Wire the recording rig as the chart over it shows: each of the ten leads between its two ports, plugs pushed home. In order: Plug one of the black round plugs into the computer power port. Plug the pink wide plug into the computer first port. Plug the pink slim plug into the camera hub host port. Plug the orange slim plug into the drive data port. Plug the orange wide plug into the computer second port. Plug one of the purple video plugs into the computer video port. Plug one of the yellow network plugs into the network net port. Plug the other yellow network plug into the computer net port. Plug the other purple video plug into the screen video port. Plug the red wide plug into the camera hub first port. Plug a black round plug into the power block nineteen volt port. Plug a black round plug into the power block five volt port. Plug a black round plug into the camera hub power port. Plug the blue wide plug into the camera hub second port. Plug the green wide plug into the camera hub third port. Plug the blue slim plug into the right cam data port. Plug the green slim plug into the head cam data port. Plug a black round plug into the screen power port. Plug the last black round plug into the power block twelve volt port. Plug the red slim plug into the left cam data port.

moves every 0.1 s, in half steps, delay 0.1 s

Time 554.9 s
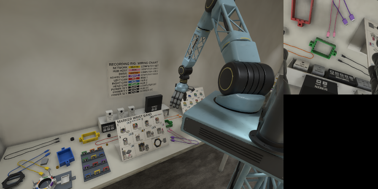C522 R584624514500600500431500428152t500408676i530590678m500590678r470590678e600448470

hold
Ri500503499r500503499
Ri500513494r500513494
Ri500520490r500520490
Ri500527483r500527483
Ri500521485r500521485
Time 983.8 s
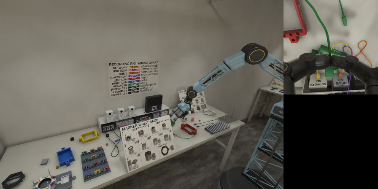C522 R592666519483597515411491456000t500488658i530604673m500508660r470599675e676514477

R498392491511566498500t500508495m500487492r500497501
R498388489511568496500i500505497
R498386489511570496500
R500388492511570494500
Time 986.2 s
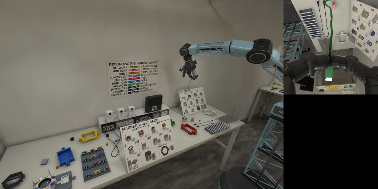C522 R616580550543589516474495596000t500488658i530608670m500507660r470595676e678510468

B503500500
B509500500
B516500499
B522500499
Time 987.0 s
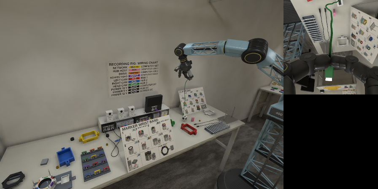C522 R602580544543589516475495597000t500488658i530608670m500507660r470595676e666510463

B552500499
B557500499
B561500499
B564500499
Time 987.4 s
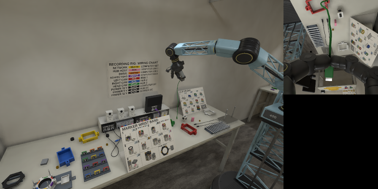C522 R582580534543589516475495597000t500488658i530608670m500507660r470595676e646510453

B567500499
B570500499
B572500498
B574500498
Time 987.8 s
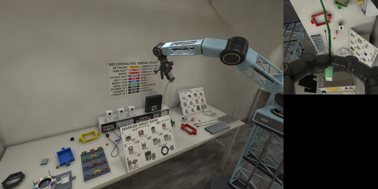C522 R556580522543589516475495597000t500488658i530608670m500507660r470595676e621510441

B575500498
B574500499
B573500499
B572500498
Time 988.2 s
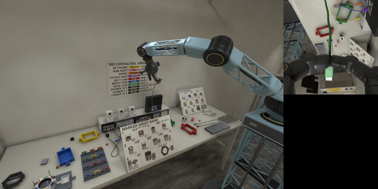C522 R531580510543589516475495597000t500488658i530608670m500507660r470595676e592510428

B571500498
B569500499
B565500499
B561500499
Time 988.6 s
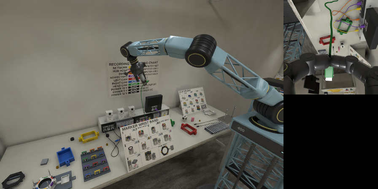C522 R501580496543589516476495597000t500488658i530608670m500507660r470595676e564510415

B558500499
B554500499
B548500499
B542500499
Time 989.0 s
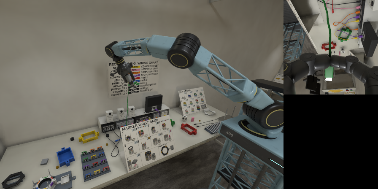C522 R479580486543589516476495597000t500488658i530608670m500507660r470595676e542510404

B537500499
B531500499
B524500500
B518500500
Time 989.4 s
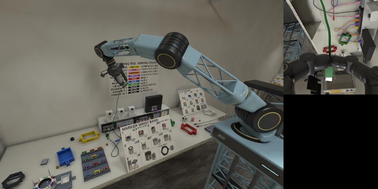C522 R466580480543589515476495597000t500488658i530608670m500507660r470595676e527510398

B511500500
hold
hold
hold
